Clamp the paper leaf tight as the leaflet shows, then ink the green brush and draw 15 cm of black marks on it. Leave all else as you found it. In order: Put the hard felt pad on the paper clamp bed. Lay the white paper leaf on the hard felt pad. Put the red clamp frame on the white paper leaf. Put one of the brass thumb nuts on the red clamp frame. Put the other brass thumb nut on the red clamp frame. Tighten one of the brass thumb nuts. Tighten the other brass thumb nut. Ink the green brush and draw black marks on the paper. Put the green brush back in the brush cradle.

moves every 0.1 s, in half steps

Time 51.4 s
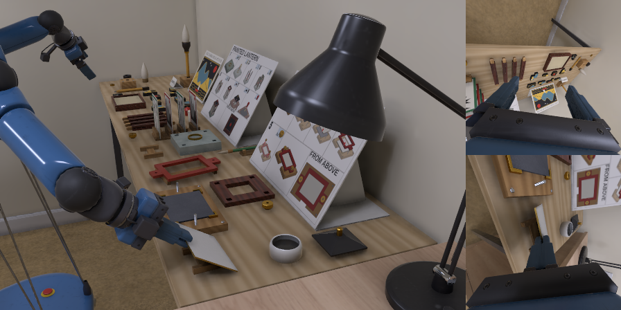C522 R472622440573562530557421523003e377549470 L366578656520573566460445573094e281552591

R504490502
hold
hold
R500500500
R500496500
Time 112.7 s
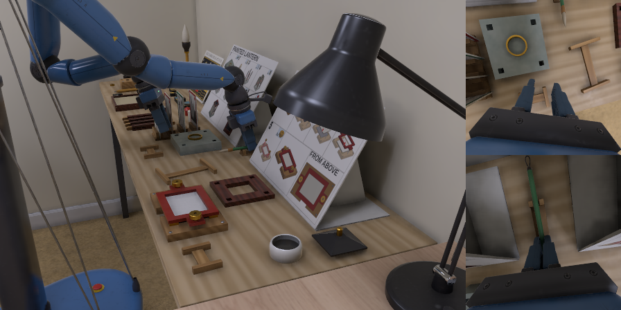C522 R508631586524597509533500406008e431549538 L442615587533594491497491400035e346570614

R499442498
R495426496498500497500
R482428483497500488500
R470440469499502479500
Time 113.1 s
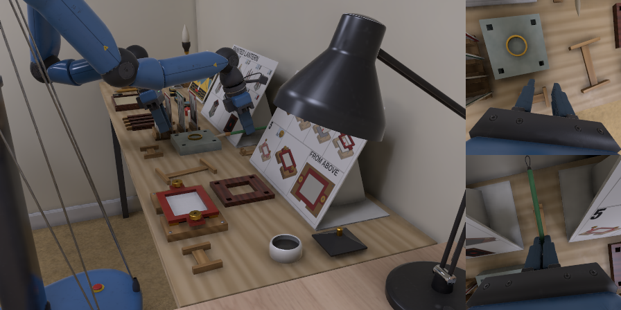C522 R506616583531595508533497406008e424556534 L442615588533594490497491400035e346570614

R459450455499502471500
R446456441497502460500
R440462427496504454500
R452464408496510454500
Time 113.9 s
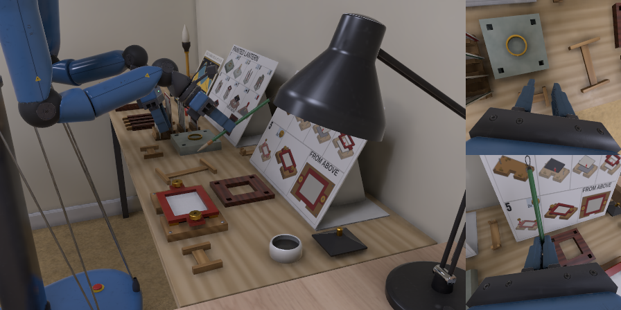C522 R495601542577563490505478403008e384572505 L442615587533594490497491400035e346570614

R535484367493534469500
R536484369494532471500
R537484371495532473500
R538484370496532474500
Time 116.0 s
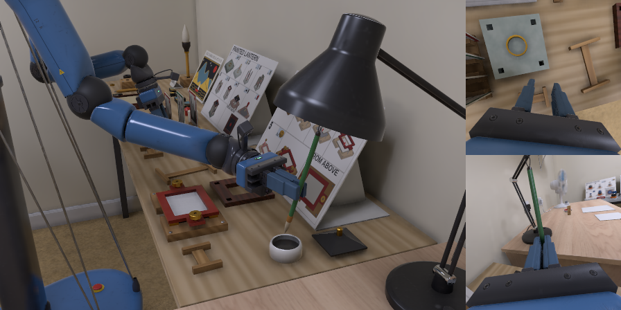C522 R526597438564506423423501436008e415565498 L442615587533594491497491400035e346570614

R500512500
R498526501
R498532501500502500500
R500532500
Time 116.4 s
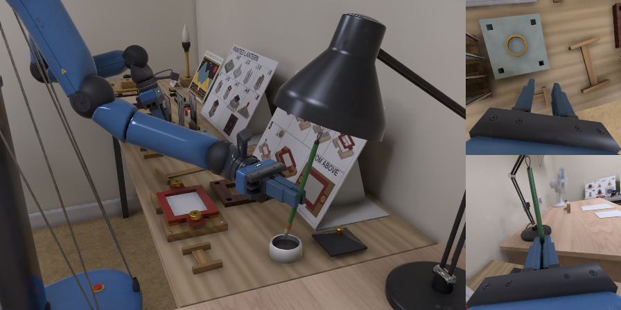C522 R526601439563505423423500437008e418564497 L442615587533594491497491400035e346570614

R502530499
R499528498
R499514498
hold
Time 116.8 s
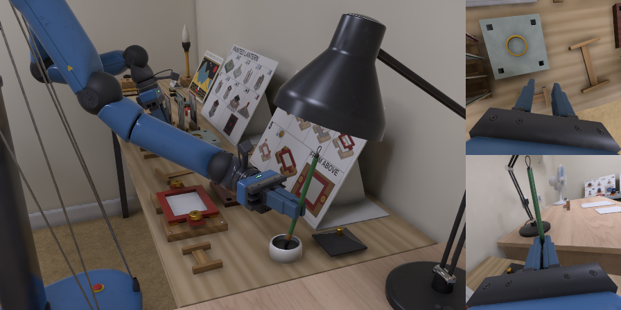C522 R526607438563506422422500437008e421562497 L442615587533594491497491400035e346570614

R500500500
hold
hold
R500484500
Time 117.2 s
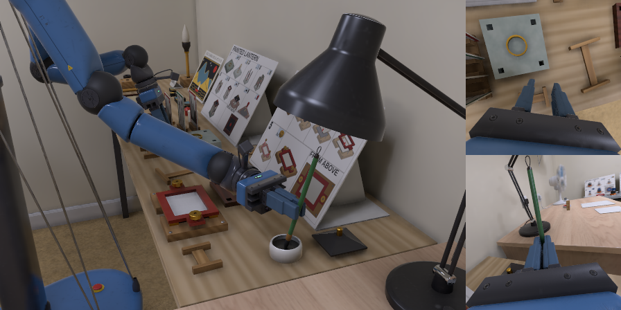C522 R526607438563506422422500437008e422562496 L442615587533594491497491400035e346570614

R500470500
R498462501
R498458501
R497446502
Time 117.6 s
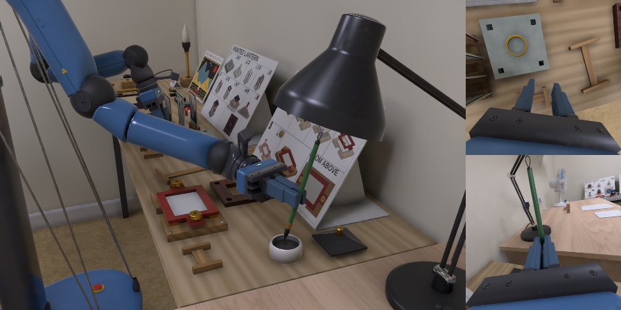C522 R526599438563506422422500437008e416565498 L442615587533594491497491400035e346570614

R493436509497500499500
R478450525497502499500
R457470545496504498500
R437484566492506495500
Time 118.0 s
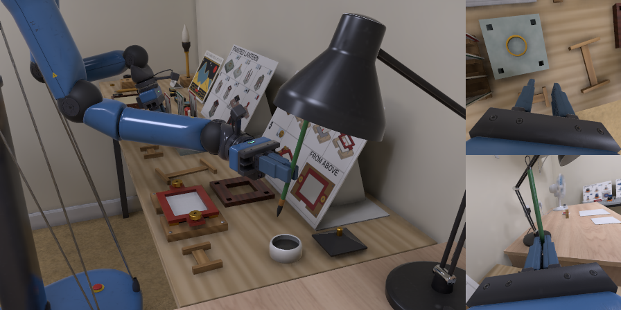C522 R521589444562505422422500438008e407568501 L442615587533594491497491400035e346570614

R423492581491508493500
R415498588491508493500
R414498589492508495500
R415498588492508495500
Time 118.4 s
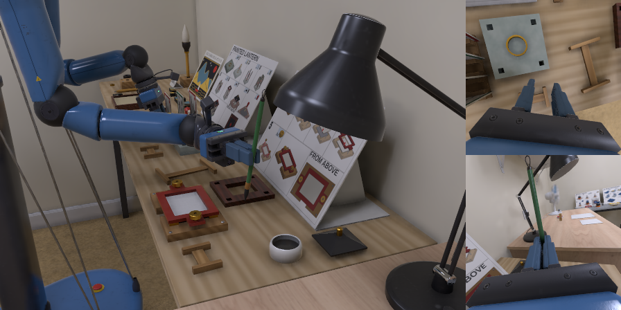C522 R503588463558498418418499442008e391571505 L442615587533594491497491400035e346570614

R415498588491508493500
R415498588491510493500
R415498588491510493500
R417498587491508493500
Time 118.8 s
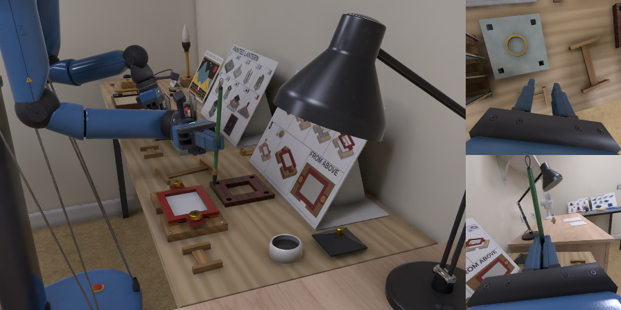C522 R485588482552491415415500447008e382572504 L442615587533594491497491400035e346570614

R423504581492508495500
R442522563495506496500
R462542542495504496500
R480546521
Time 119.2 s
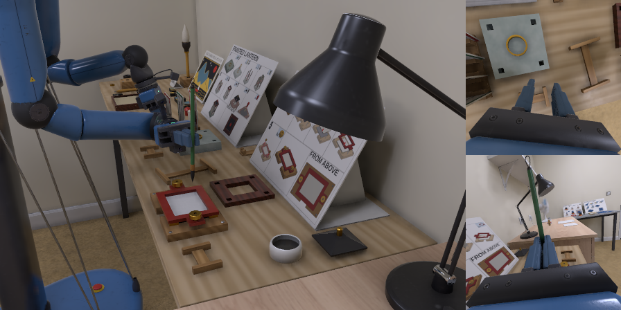C522 R471592496549486414413500451008e382572504 L441615587533594491497491400035e346570614

R494540506
R498524501
R500508500
hold
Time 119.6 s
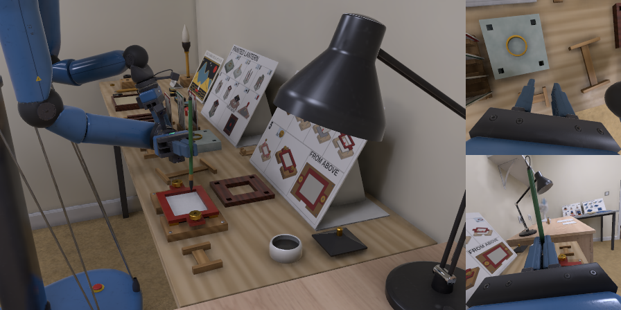C522 R470598497548486414413500451008e384572505 L442615587533594491497491400035e346570614

hold
R500506500
R500514500
R500518500
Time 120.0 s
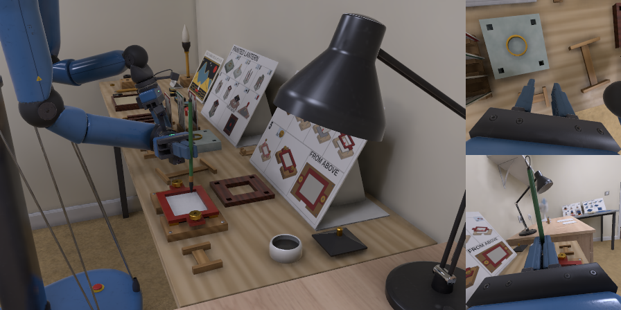C522 R470599497548486414413500451008e384572506 L442615587533594491497491400035e346570614

R502516499
R505510485
R508508470
R511506463
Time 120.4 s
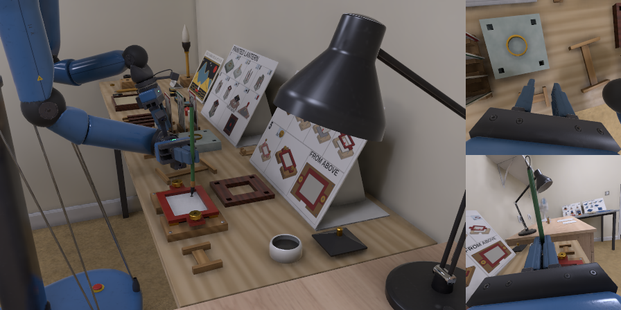C522 R471602494548485414413500451008e385572506 L441615588533594490497491400035e346570614

R514500461501500502500
R515500458
R513500460
R511498461
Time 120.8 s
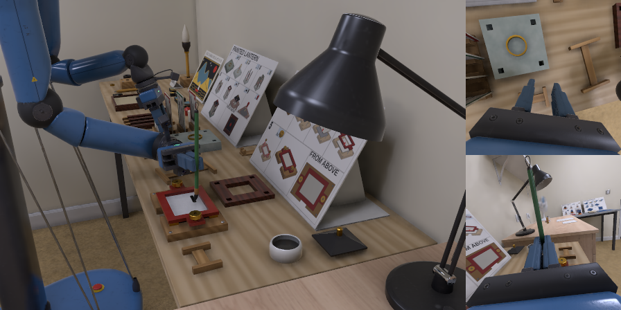C522 R475602485548486413413500451008e384572505 L442615587533594491497491400035e346570614

R506498459
R495500461
R484500465
R469500476
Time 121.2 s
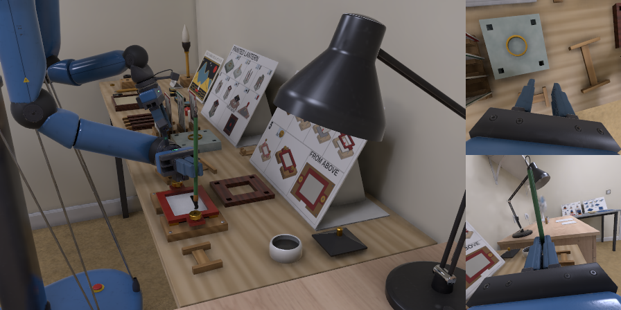C522 R474602476548486414413500451008e380572503 L442615587533594491497491400035e346570614

R461500489
R462498507
R466500521
R475500532
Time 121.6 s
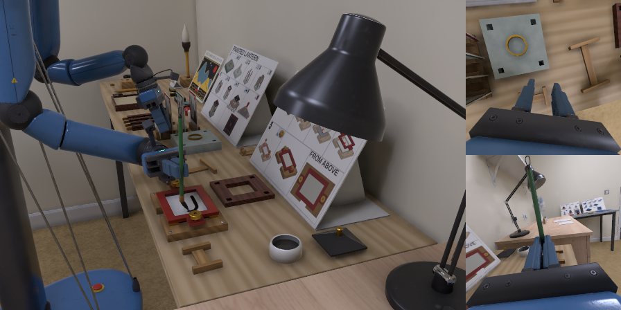C522 R466602477548486414413500451008e373571500 L441615587533594491497491400035e346570614

R483498538
R486500539
R486500539
R487500540
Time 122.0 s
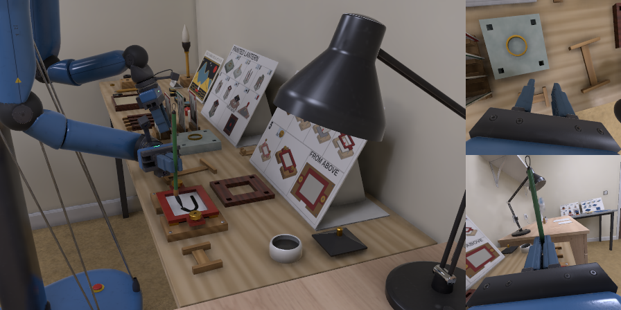C522 R462602486548486414413500451008e374571499 L442615587533594491497491400035e346570614

R487500540
R487500536
R488498531
R494488517
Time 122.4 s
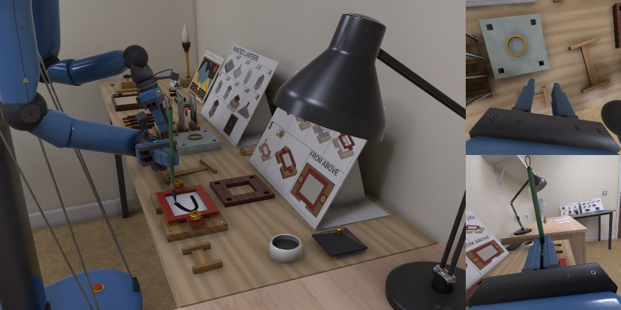C522 R459602494548486414413500451008e377571500 L442615587533594491497491400035e346570614

R499480505
R500484500
hold
hold
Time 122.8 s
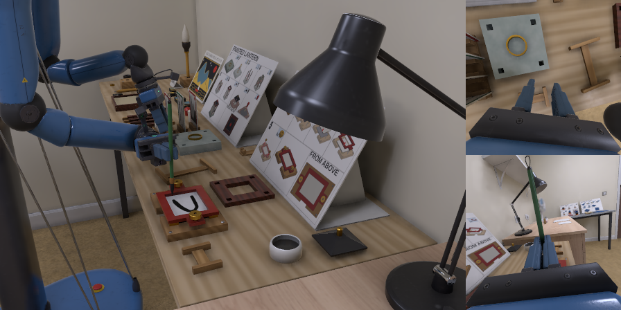C522 R459599494548486414413500451008e376571499 L442615587533594491497491400035e346570614

hold
R517498501
R532496502
R530500503
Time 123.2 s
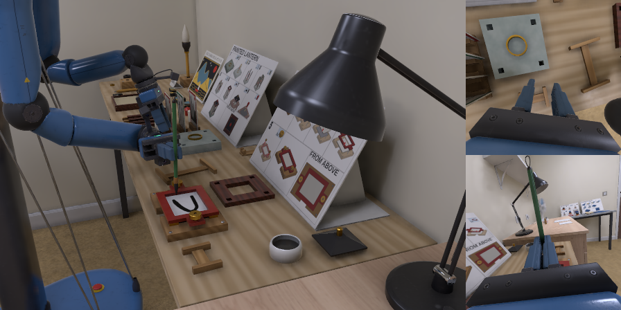C522 R463599495548486413413500451008e378571501 L442615587533594491497491400035e346570614

R520508502
R510514501
R503516498
R504512488
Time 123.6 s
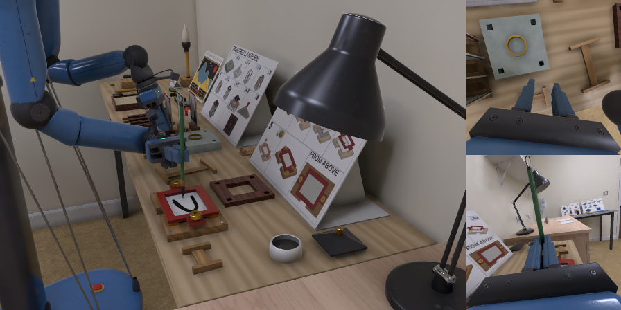C522 R466601495548485414413500451008e381572503 L442615587533594491497491400035e346570614

R507508477
R507506473
R507500477
R505490485
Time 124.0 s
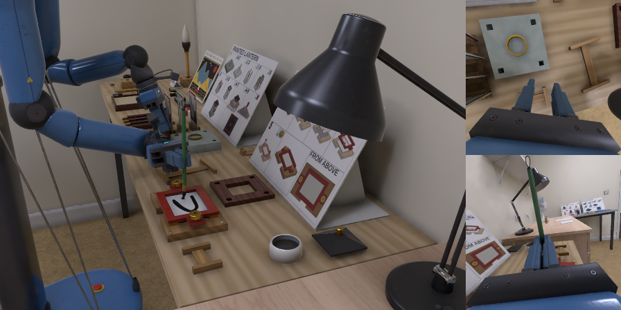C522 R467602490548486414413500451008e380572503 L442615587533594491497491400035e346570614

R501480495
R498482501
hold
hold
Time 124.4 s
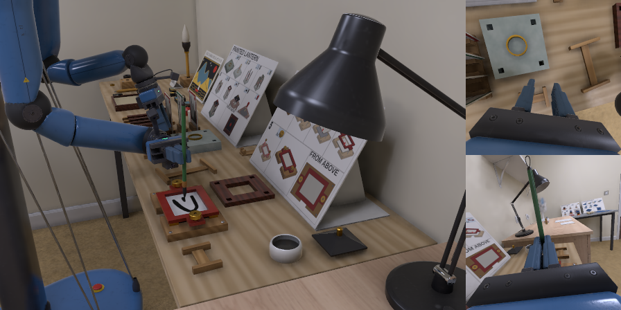C522 R467599489548486414413500451008e378571502 L441615587533594491497491400035e346570614

hold
R502480499
R501458502
R502448511502498503500
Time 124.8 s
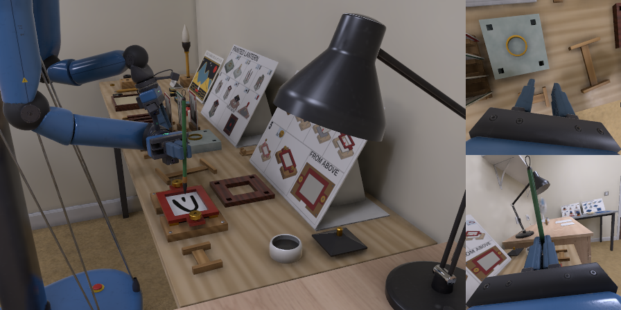C522 R468594489548486414413500451008e377571501 L442615587533594491497491400035e346570614

R506450525502492508500
R516474553506482517500
R526502582512472528500
R532516604515464537500
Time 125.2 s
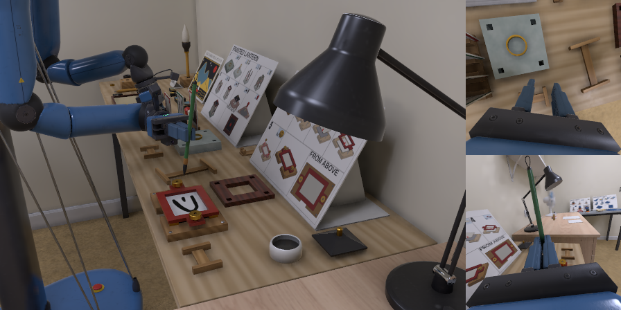C522 R471589500560498420420492440008e375571498 L442615587533594491497491400035e346570614

R535524617518460541500
R534526622518460541500
R532526623519460543500
R530526624520458544500
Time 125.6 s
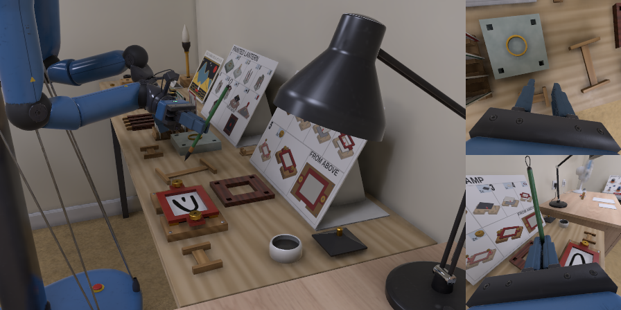C522 R478594527576529442446479418008e380572501 L442615587533594491497491400035e346570614

R530526624519458543500
R530528624519458543500
R529528622520460544500
R528528621520460544500
